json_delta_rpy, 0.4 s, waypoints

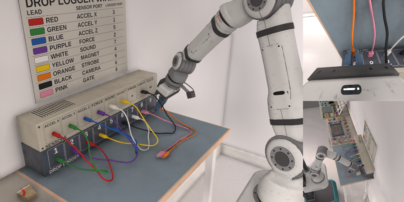R 581 -131 868, 48 0 -88, -1 100 -1, 10. Camera -14 752 1340, 54 -75 -39, -81 -58 0

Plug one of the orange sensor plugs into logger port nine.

{"arm": {"position": {"x": 7.4, "y": 1.3, "z": 0.5}, "rotation": {"roll": 0.1, "pitch": 0.2, "yaw": -0.3}, "grip": 0.00}}
